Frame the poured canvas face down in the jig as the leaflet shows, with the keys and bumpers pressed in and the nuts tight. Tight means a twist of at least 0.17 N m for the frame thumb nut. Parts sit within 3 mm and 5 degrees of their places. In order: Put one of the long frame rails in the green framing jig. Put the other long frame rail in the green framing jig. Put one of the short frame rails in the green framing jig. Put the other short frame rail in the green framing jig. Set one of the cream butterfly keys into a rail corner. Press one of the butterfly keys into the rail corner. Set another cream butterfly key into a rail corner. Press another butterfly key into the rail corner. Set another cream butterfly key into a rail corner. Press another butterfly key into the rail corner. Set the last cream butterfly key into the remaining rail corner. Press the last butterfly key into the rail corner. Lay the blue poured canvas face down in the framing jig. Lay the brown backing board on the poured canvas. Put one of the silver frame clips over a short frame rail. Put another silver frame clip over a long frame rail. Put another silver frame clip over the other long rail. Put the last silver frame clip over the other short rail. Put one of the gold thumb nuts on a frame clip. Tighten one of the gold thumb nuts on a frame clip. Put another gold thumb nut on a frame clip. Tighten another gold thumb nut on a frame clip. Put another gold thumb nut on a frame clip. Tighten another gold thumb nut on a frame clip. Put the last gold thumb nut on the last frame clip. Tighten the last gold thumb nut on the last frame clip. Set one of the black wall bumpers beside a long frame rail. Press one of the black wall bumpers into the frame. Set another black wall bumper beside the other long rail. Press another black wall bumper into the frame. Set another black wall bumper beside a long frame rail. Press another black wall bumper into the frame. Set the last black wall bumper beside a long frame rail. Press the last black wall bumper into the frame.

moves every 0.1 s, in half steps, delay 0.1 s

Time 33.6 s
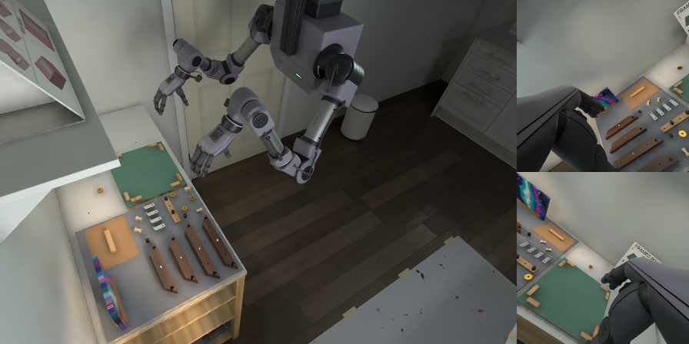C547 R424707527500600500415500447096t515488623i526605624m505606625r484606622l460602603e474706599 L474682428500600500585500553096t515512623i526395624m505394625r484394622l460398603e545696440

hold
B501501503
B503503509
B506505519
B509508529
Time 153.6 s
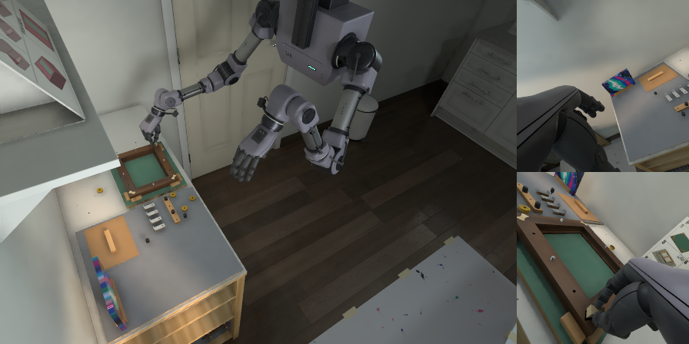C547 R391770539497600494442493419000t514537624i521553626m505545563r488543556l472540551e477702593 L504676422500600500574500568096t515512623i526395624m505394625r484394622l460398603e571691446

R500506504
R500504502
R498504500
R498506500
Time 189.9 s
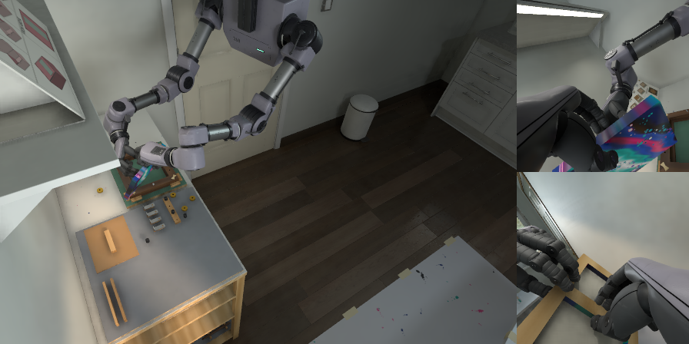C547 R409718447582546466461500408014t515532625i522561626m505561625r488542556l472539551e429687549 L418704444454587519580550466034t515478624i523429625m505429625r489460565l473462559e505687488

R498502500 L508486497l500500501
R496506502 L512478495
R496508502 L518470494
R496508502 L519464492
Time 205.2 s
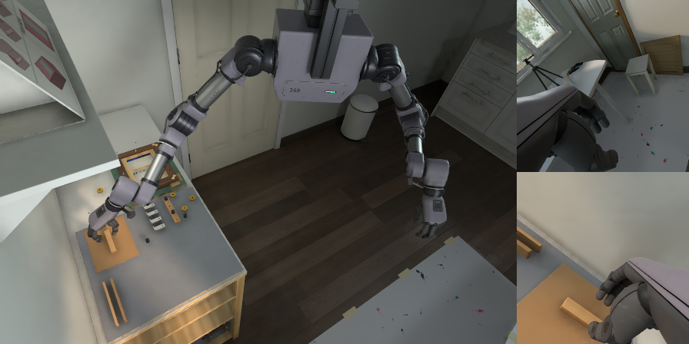C547 R377769409497600498416496446032t514524624i523570625m505570625r489540566l473537559e442692486 L658735410499600500497500600034t515477624i523429625m505429625r489460566l473462560e667690515

R500526500500502500500
R500532498
R500532498
R502528500
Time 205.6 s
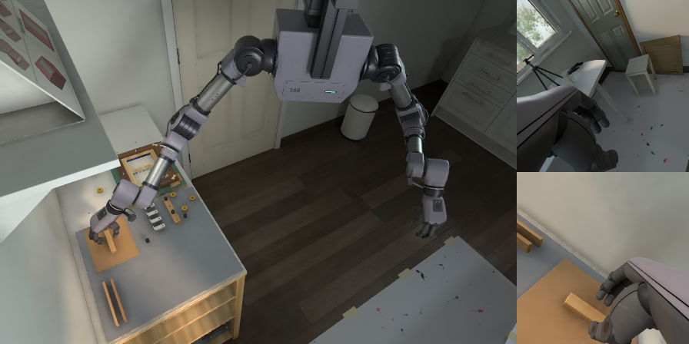C547 R377774409497600498415496447032t514524624i523570625m505570625r489540566l473537559e445694482 L658735410499600500497500600034t515477624i523429625m505429625r489460566l473462560e667690515

R502518500
R500510500
hold
Rt501501500
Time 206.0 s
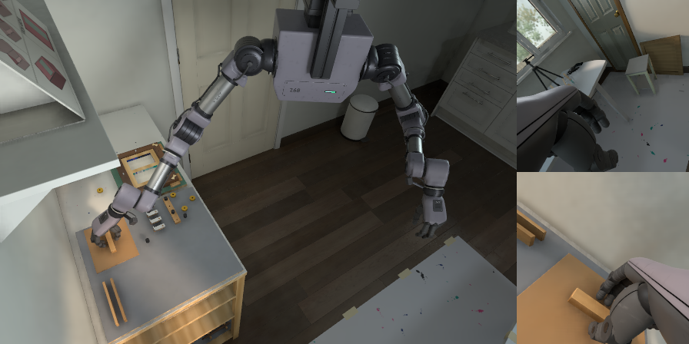C547 R377778409497600498415496447033t514523624i523570625m505570625r489540566l473537559e447695478 L658735410499600500497500600034t515477624i523429625m505429625r489460566l473462560e667690515

R502504504500500500500
Rt501502500i500498500m500499500
Rt500505500i500495500m500495500
Ri499495500
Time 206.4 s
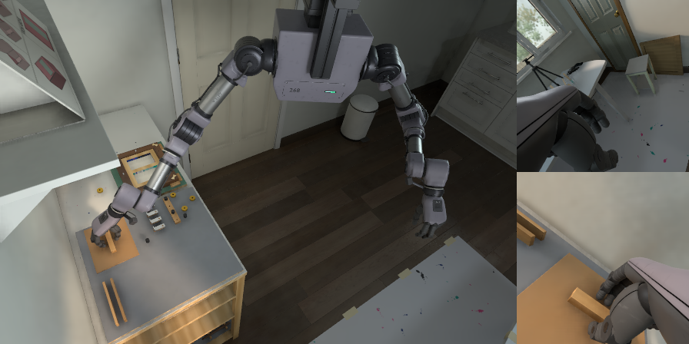C547 R377778409497600498415497447032t515523624i523570625m505570625r489540566l473537559e447695478 L658735410499600500497500600034t515477624i523429625m505429625r489460566l473462560e667690515

Rt500505500i499495500m500495500
Rt501506500i499494500m500495500
Rt501506500i499494500m500495500
Rt501507500i499494500m500495500
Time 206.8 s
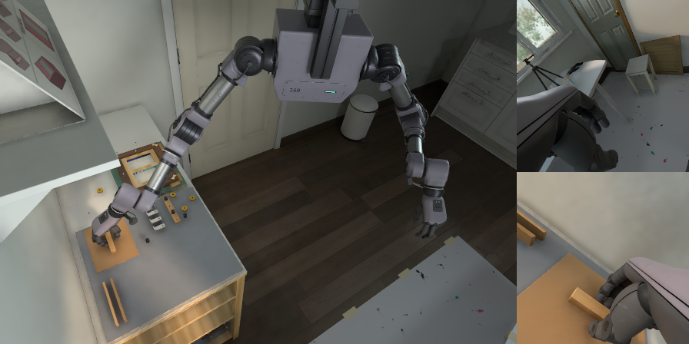C547 R377778409497600498415497447023t514525625i522563626m505563625r489540566l473537559e447695478 L658735410499600500497500600034t515477624i523429625m505429625r489460566l473462560e667690515

Rt500507500i500499500m500499500
Rt500507499
Rt500504499i500496499m500499499
Rt501509497i499493498m500495498r500500499
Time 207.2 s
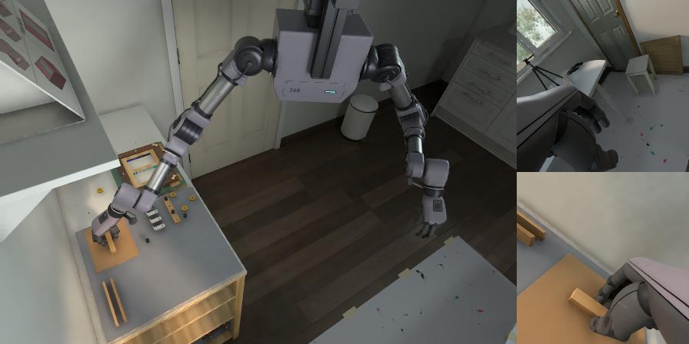C547 R377778409497600498415497447016t515530625i522561626m505561626r489540566l473537559e447695478 L658735410499600500497500600034t515477624i523429625m505429625r489460566l473462560e667690515

R500502502t501513496i499490497m500492497r500500497l500500498
R500494502t502516495i499490497m500492497
R500478502r500500497l500500497
R498458500r500500497
R496444498l500500498
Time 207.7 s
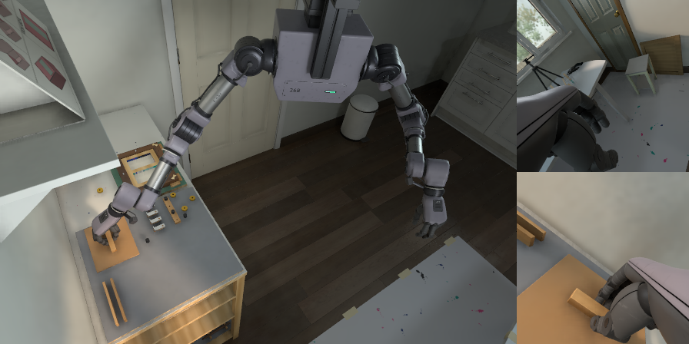C547 R377776409497600498415497447013t515531624i521559626m505559625r489540563l473537557e446694480 L658735410499600500497500600034t515477624i523429625m505429625r489460566l473462560e668690515

R498440498r500500497l500500498
R500450500
R500466500r500501497l500501498
R502484500
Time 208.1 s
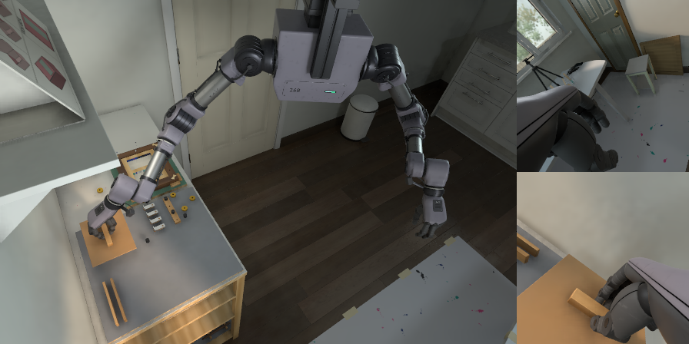C547 R377765409497600498415496447013t515531624i521559626m505559625r489540559l473537554e439690489 L658735410499600500497500600034t515477624i523429625m505429625r489460566l473462560e668690515

R500494500
Rr500501499l500501498
hold
R504500498500498500500
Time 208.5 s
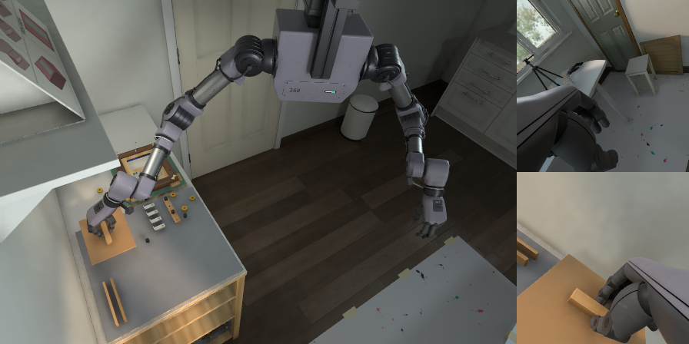C547 R377763409497600498415496447013t515531624i521559626m505559625r488541557l473538552e438689490 L658735410499600500497500600034t515477624i523429625m505429625r489460566l473462560e668690515

R517500488500486500500r500501499l500501499
R528500481500476500500
R523498486500482500500
R507498493
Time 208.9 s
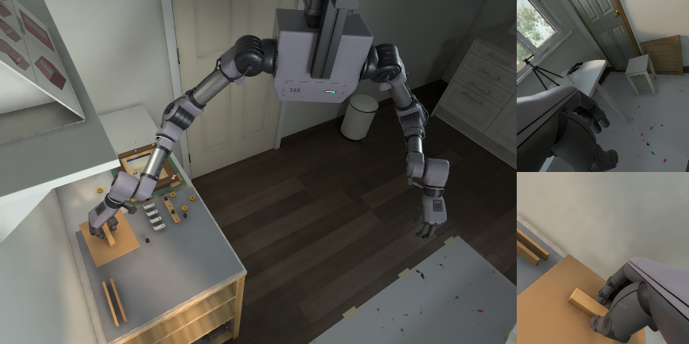C547 R380763407497600498421496439013t515531624i521559626m505559625r488543556l472540551e438689491 L658735410499600500497500600034t515477624i523429625m505429625r489460566l473462560e667690515

hold
hold
B499500499
B492503491
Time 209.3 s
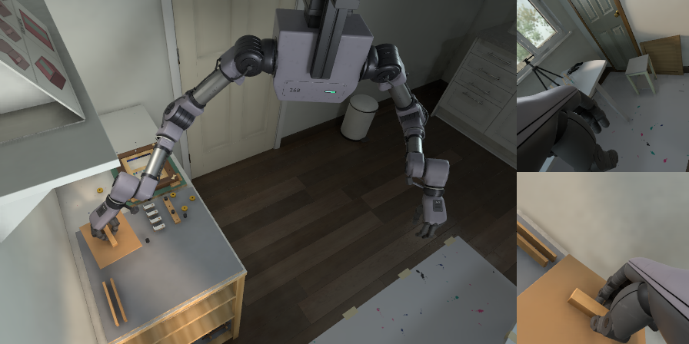C547 R381763406497600498422496437013t515531624i521559626m505559625r488543556l472540551e438689491 L658735410499600500497500600034t515477624i523429625m505429625r489460566l473462560e667690515

B480509476
B467515459
R503504508 B458520447
B451524438
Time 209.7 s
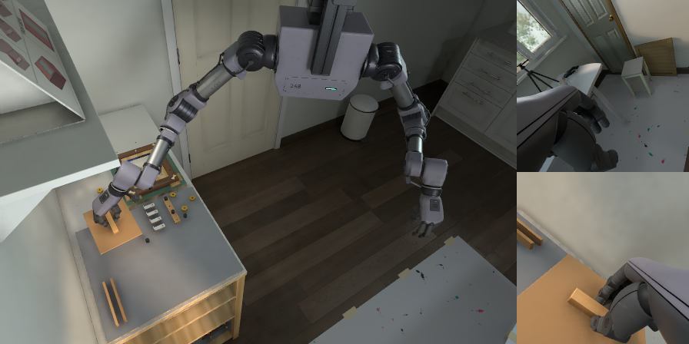C547 R378763425497600498418497443013t515531624i521559626m505559625r488543556l472540551e441689507 L655735411499600500504500600034t515477624i523429625m505429625r489460566l473462560e671690516

B448526434
B449525436
B454522443
B463517454
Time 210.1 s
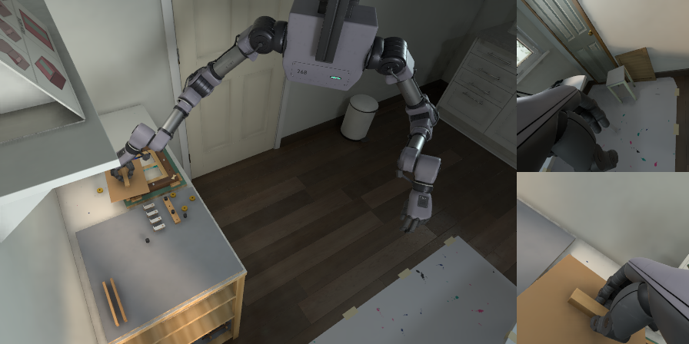C547 R377763482497600498409497459013t515531624i521559626m505559625r488543556l472540551e454689550 L645735416499600500523500597034t515477624i523429625m505429625r489460566l473462560e681690515

B476512469
B490505487
hold
hold
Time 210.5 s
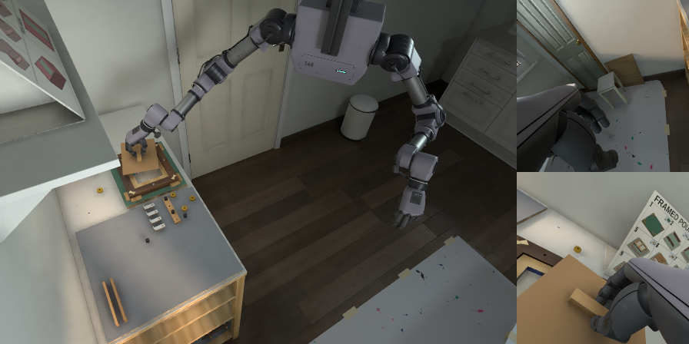C547 R381763512497600499405496468013t515531624i521559626m505559625r488543556l472540551e464689572 L642735419499600500532500595034t515477624i523429625m505429625r489460566l473462560e687690514

hold
hold
hold
hold
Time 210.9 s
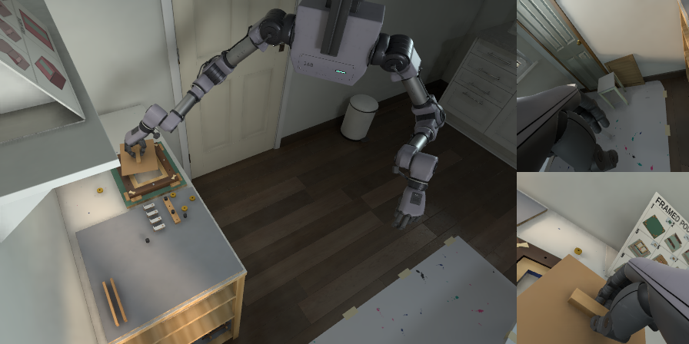C547 R380763511497600499405496468013t515531624i521559626m505559625r488543556l472540551e463689571 L641735418499600500532500595034t515477624i523429625m505429625r489460566l473462560e687690514

R507494491500494500500
R516490480498486500500
R525500469498476500500
R530514463498470500500
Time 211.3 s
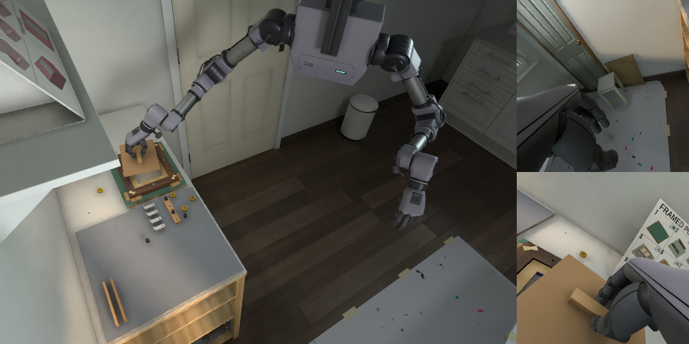C547 R383762508497600498408496461013t515531624i521559626m505559625r488543556l472540551e463689572 L641735418499600500532500595034t515477624i523429625m505429625r489460566l473462560e687690514

R527524465498474500500
R518526478498482500500i499490497
R509516489
R502504498
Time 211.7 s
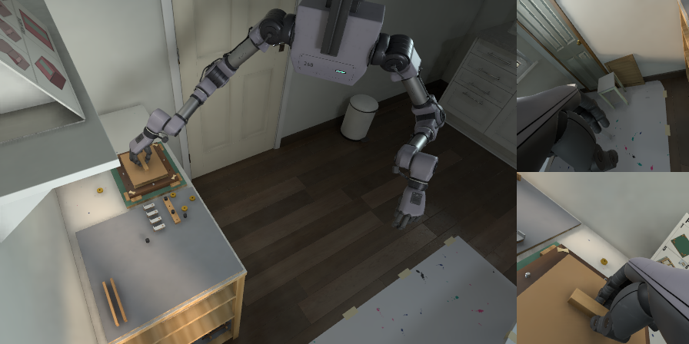C547 R388767502497600496416495447013t515531624i521559626m505559625r488543556l472540551e466692569 L641735418499600500532500595034t515477624i523429625m505429625r489460566l473462560e687690514

hold
hold
R500502500
R500506500498500498500
R500508500
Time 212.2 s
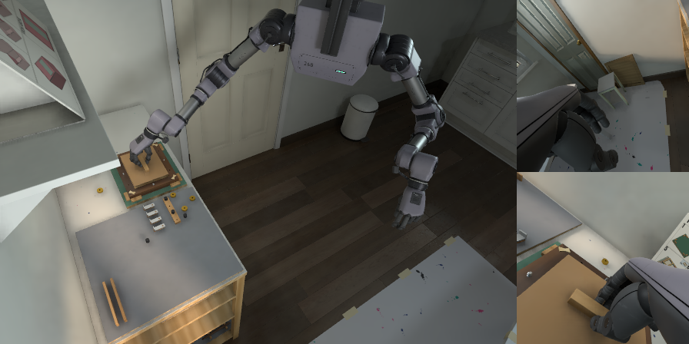C547 R388767502497600496416495447013t515531624i521559626m505559625r488543556l472540551e466692569 L641735418499600500532500595034t515477624i523429625m505429625r489460566l473462560e687690514

R500508502
R500510502
R498510500
R498508498
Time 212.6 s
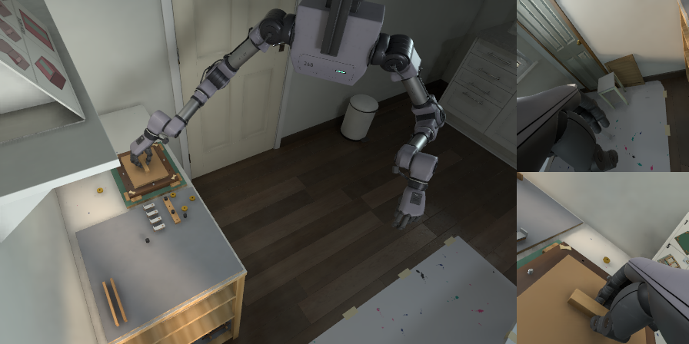C547 R388769502498600495416496447013t515531624i521559626m505559625r488543556l472540551e467693568 L641735418499600500532500595034t515477624i523429625m505429625r489460566l473462560e687690514

R498506500
hold
R500500500
hold
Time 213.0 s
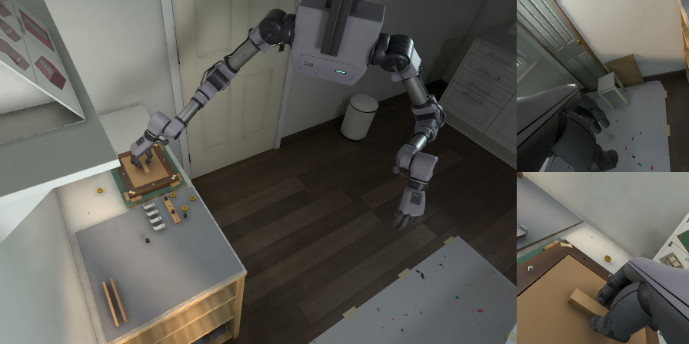C547 R388771502498600495416495447013t515531624i521559626m505559625r488543556l472540551e467693566 L641735418499600500532500595034t515477624i523429625m505429625r489460566l473462560e687690514

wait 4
R500498498
hold
hold
hold
R498500500t501508498i500495498m500497499
Rt500501500i500499500m500499500
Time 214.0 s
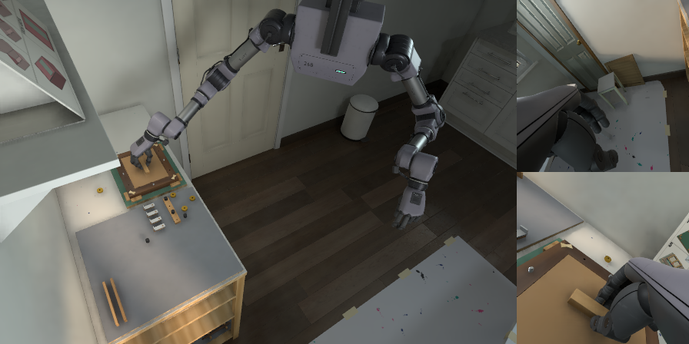C547 R388771502498600495416495447013t515531625i521559626m505559625r488543556l472540551e467693566 L641735418499600500532500595034t515477624i523429625m505429625r489460566l473462560e687690514

R500500500t500499500i500501500m500501500
hold
Rt500500499i500501500m500501500
Rt500499500i500501500m500501500
Rt500495500i500505500m500505500
Rt500494500i501508499m500506500r500498505l500499504
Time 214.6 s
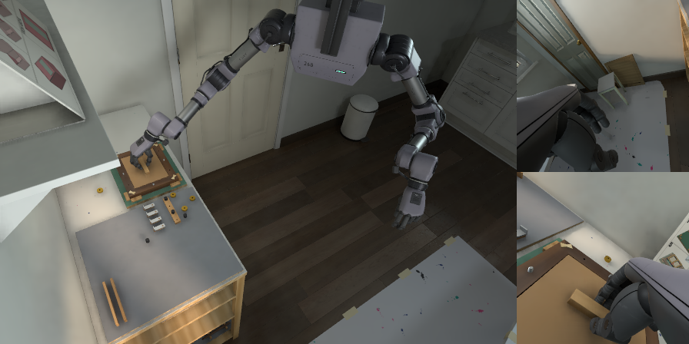C547 R388771502498600495416495447018t514528625i522561626m505562625r488543556l472540551e467694566 L641735418499600500532500595034t515477624i523429625m505429625r489460566l473462560e687690514

Rt501497500m500505500r500499505
Rt501501500r500499505l500499505
Ri500501500r500499505l500499505
Rr500499505
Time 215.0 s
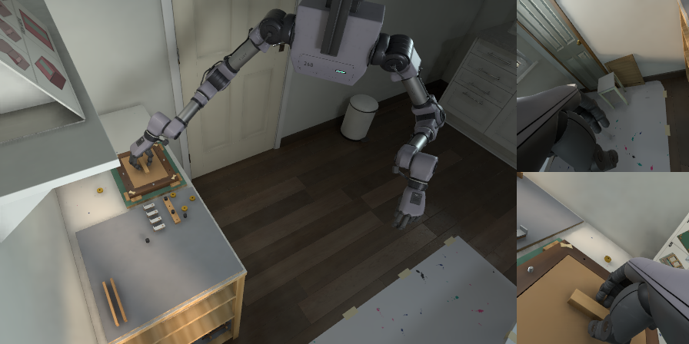C547 R388771502498600495416495447028t515525625i522569625m505567625r489541561l473539556e467694566 L641735418499600500532500595034t515477624i523429625m505429625r489460566l473462560e687690514

R500494500i500499500l500499503
R500484500
R498470502
R498458502
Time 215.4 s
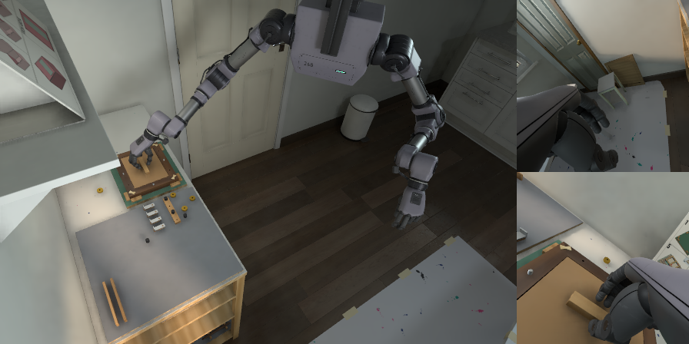C547 R388768502498600495416495447027t515526625i522568625m505567625r489540566l473537560e467693567 L641735418499600500532500595034t515477624i523429625m505429625r489460566l473462560e687690514

R500462502
R500480500
hold
hold
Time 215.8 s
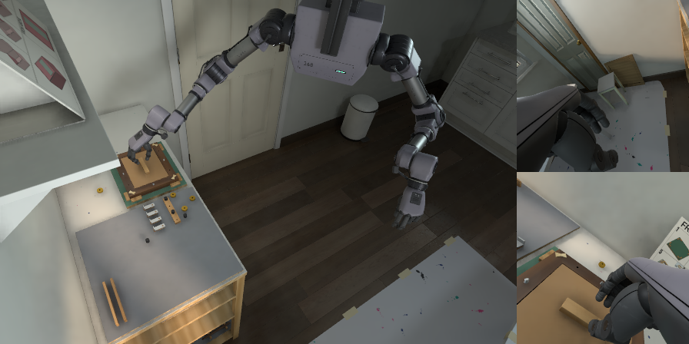C547 R388762502498600495416495447027t515526625i522568625m505567625r489540566l473537560e464689572 L641735418499600500532500595034t515477624i523429625m505429625r489460566l473462560e687690514

hold
B504500500
B512502500
R500498498 B524505501
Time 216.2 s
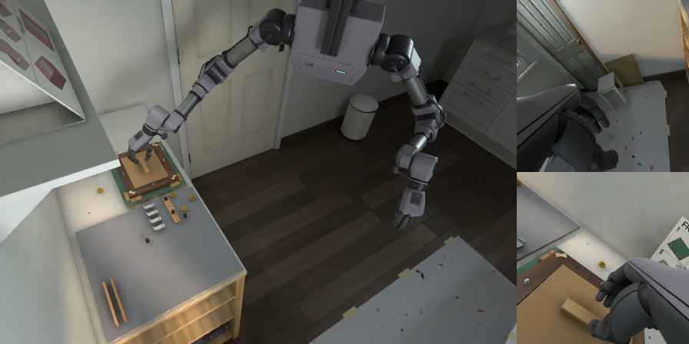C547 R387763501498600495416496447027t515526625i522568625m505567625r489540566l473537560e464689572 L641735418499600500532500595034t515477624i523429625m505429625r489460566l473462560e686690514

B537508501
B548510501
B555511501
B560512501
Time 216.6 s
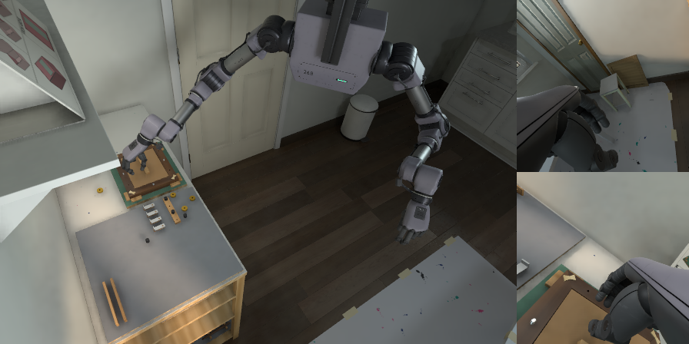C547 R385762483498600495416495446027t515526625i522568625m505567625r489540566l473537560e462689557 L639735400499600500532501595034t515477624i523429625m505429625r489460566l473462560e685690499

R500500498 B562513501
B562513501
B556512501
B549510501
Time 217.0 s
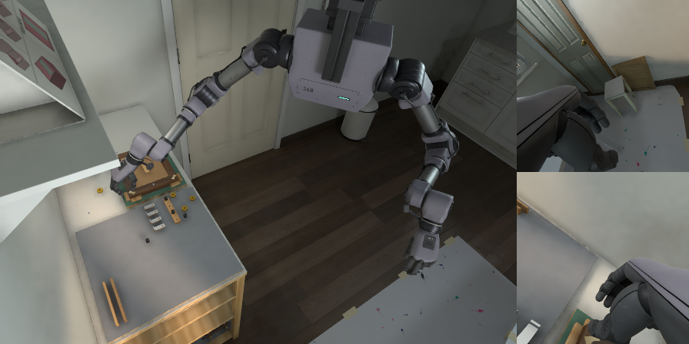C547 R383762455498600495416495446027t515526625i522568625m505567625r489540566l473537560e459689529 L637735373499600500531501595034t515477624i523429625m505429625r489460566l473462560e682690472

B541509501
B530506501
B516504500
hold
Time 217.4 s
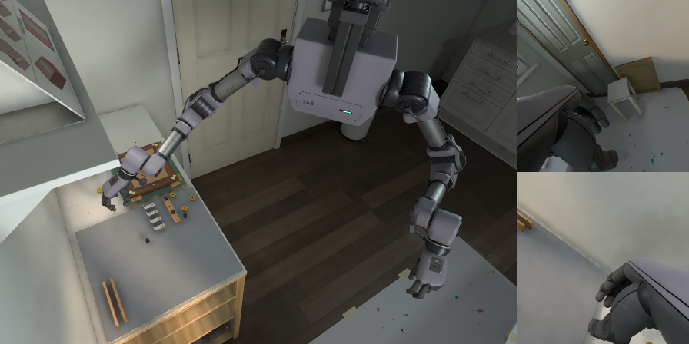C547 R381762439498600495416495446027t515526625i522568625m505567625r489540566l473537560e457689510 L635734357499600500531501595034t515477624i523429625m505429625r489460566l473462560e680690454

hold
hold
hold
hold
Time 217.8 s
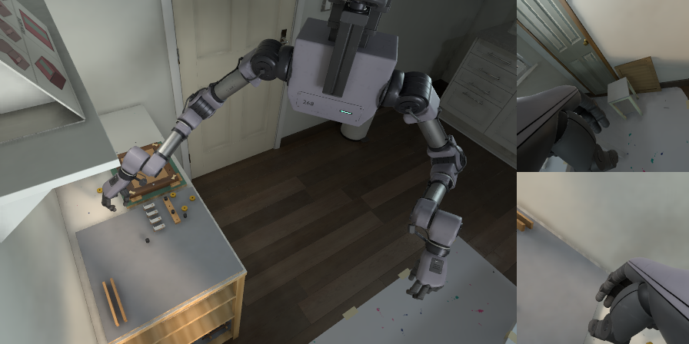C547 R381762438498600495416495446027t515526625i522568625m505567625r489540566l473537560e457689509 L635735357499600500531500595034t515477624i523429625m505429625r489460566l473462560e680690453

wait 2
Rt499497500i500504501m500498499
Rt499487502i501515503m500487489
Rt500474501i503526501m500478472
Rt501469498i503528498m500480461
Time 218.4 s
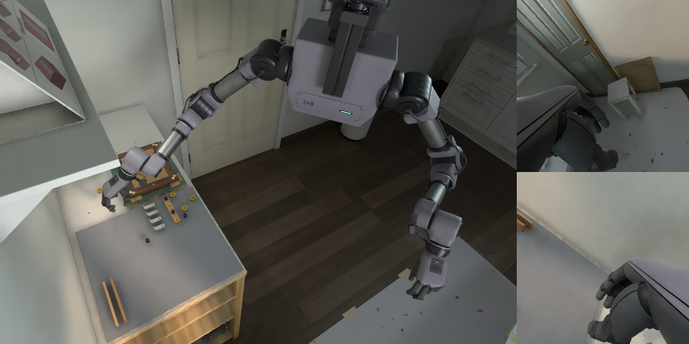C547 R381762438498600495416495446029t515524625i523571626m505566624r489540566l473537560e457689509 L635735357499600500531500595034t515477624i523429625m505429625r489460566l473462560e680690453

Rt501476497i502521497m500493466
Rm500499482
Rm500498493
Rm500499496
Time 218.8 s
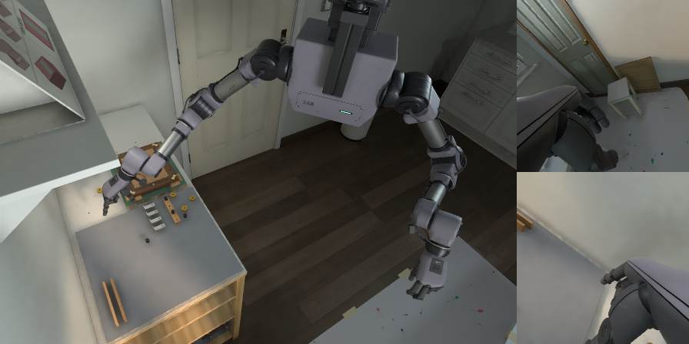C547 R381762438498600495416495446070t515489623i526604625m505544579r489540566l473537560e457689509 L635735357499600500531500595034t515477624i523429625m505429625r489460566l473462560e680690453

hold
Rt500505501i500499500m500501498
R510498499500504500500t500508501i500496500
R522494498500510500500t499510501i499494500
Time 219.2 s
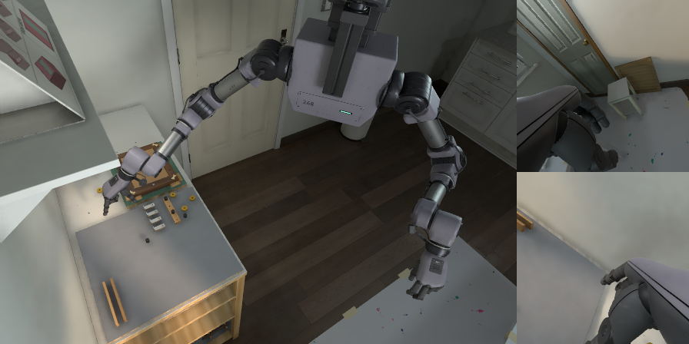C547 R381762438498600495416495446068t515490623i526602626m505544575r489540566l473537560e457689509 L635735357499600500531500595034t515477624i523429625m505429625r489460566l473462560e680690453

R544494498502520500500t499510500i499494499
R566494495502532502500t500511500i500494499
R580498492500538502500t500511500i499494499
R584504492500540502500t500511500i499492500
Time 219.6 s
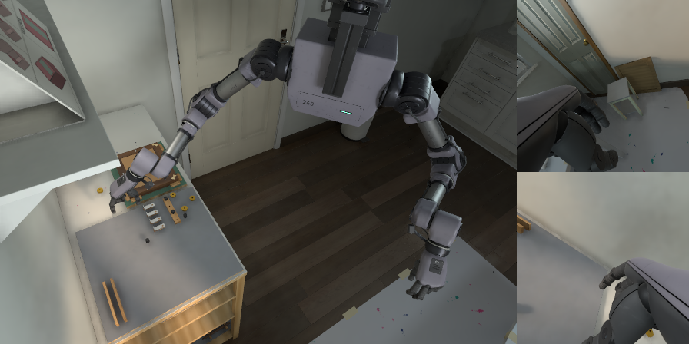C547 R390761438497600496409495459050t515503624i525592626m505544575r489540566l473537560e461692513 L635735357499600500531500595034t515477624i523429625m505429625r489460566l473462560e680690453

R578518492502538502500t500511500i499490500
R572530493502534502500t500510500i499490500
R554534495502526500500t500509500i499490500
R536530496502518500500t500507500i499490500
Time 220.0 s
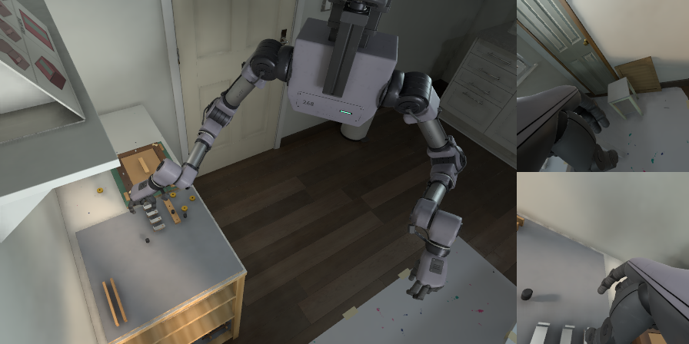C547 R407764436494600498401494486030t515517624i524581626m505544575r489540566l473537560e475701511 L635735357499600500531500595034t515477624i523429625m505429625r489460566l473462560e680690453

R518518496t500507500i499489500
R506508497500502500500t500508500i499489500
Rt500510500i499489500
Rt500504500i499494500
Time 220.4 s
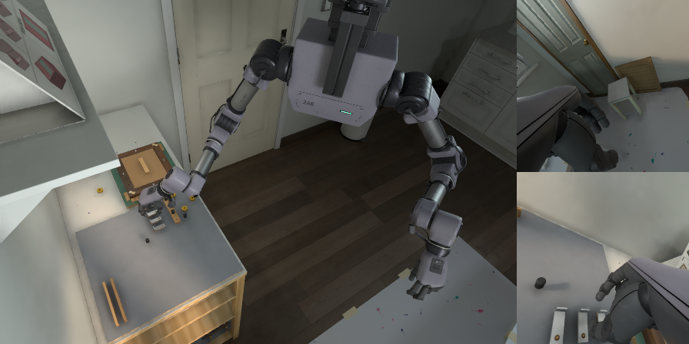C547 R412768436494600499400494494014t515526625i522567626m505544575r489540566l473537560e481705507 L635735357499600500531500595034t515477624i523429625m505429625r489460566l473462560e680690453

Rt500504500i500496500
Rt500502499i499496499
R500500502t500500499i500499500
R500500504t500501500
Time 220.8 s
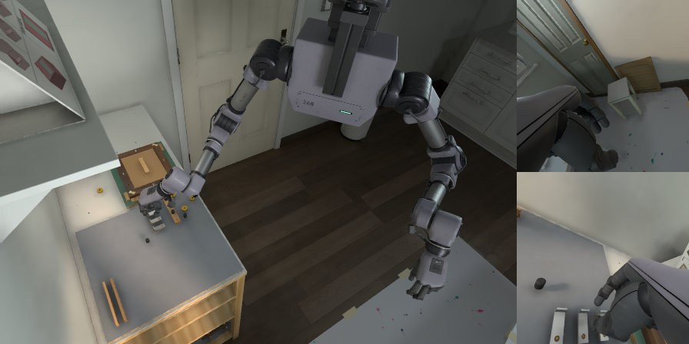C547 R412768436494600499400494494004t515532624i522559626m505544575r489540566l473537560e481705507 L635735357499600500531500595034t515477624i523429625m505429625r489460566l473462560e680690453

Ri500501500
hold
Rt500501500
hold
R498502498
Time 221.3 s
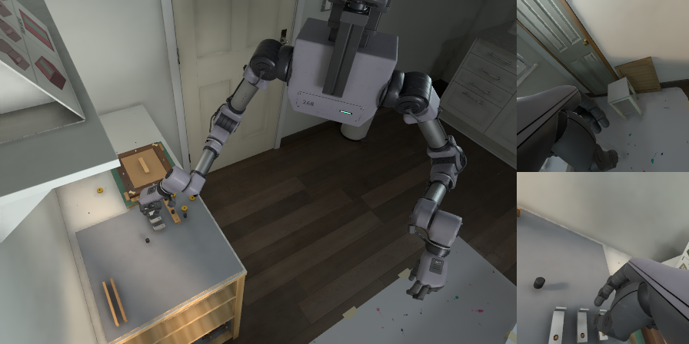C547 R412768436494600499400494494003t515533624i522559626m505544575r489540566l473537560e481705507 L635735357499600500531500595034t515477624i523429625m505429625r489460566l473462560e680690453

R495510492
R493520489
R493532489502500500500
R495536490
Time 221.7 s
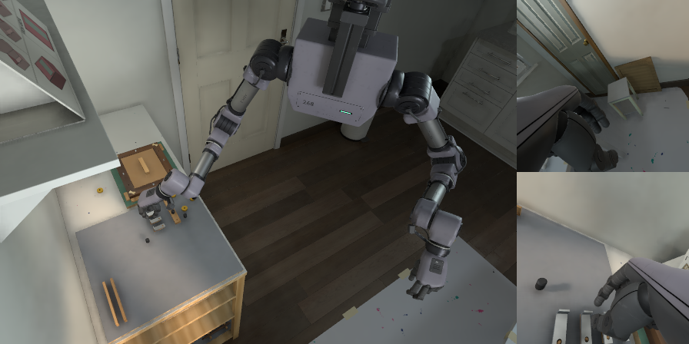C547 R410771434494600499400494494003t515533624i522559626m505544575r489540566l473537560e481706505 L635735357499600500531500595034t515477624i523429625m505429625r489460566l473462560e680690453

R497526494
R500516500
hold
hold
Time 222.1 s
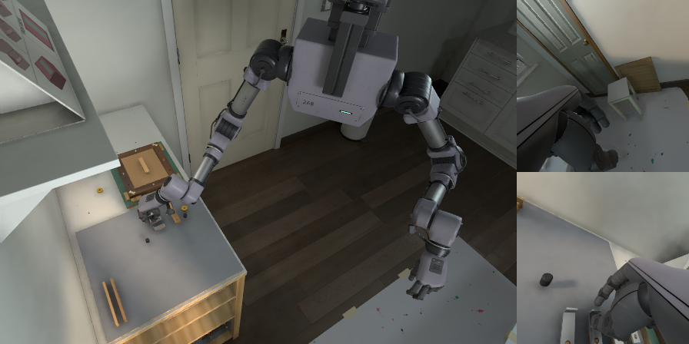C547 R410776433494600500400494494003t515533624i522559626m505544575r489540566l473537560e482707500 L635735357499600500531500595034t515477624i523429625m505429625r489460566l473462560e680690453

Rt500502500i500497500
R500506502t500504500i499495500
Ri499495500
Rt501505500i500494500
Rt501506500i500495500
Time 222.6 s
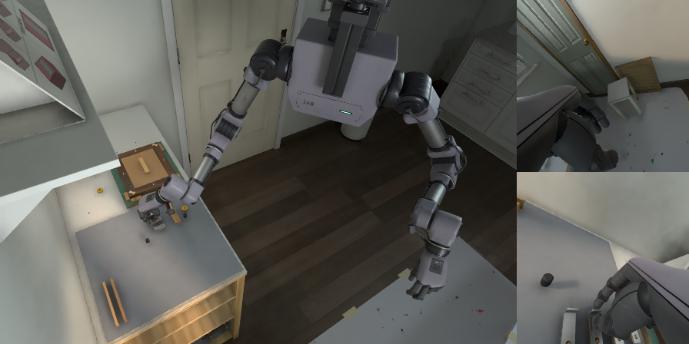C547 R410776433494600500400494494001t514534625i521556626m505544575r489540566l473537560e482707500 L635735357499600500531500595034t515477624i523429625m505429625r489460566l473462560e680690453

Rt501506499
Rt501507499i500498499
Rt501505498i500494498
R502506504t501508497i499490496m500500497r500500498l500501498
